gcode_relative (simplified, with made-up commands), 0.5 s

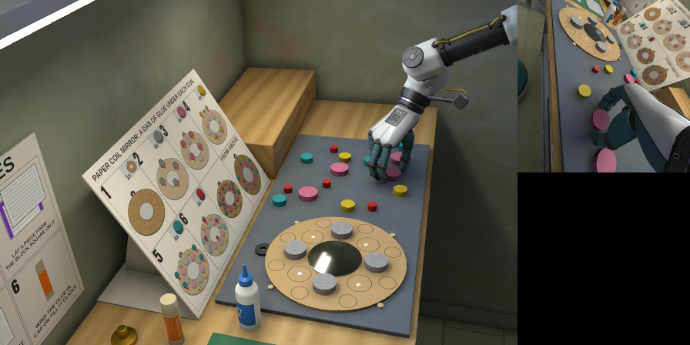R 300 -562 25, 2 1 -100, 78 63 2, 49, tips 15 14 124, 24 78 125, 6 78 125, -10 40 66, -21 39 59. Base. Camera 465 486 684, 10 -84 -53, -99 -8 -7

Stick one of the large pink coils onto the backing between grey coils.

G91 G1 X0.0 Y0.0 Z0.0 A0.0 B0.0 C0.0 S33.9
M100 (thumb) 0.1 4.8 0.1
M100 (index) 0.0 -6.8 0.0
M100 (middle) -0.1 -8.6 0.0
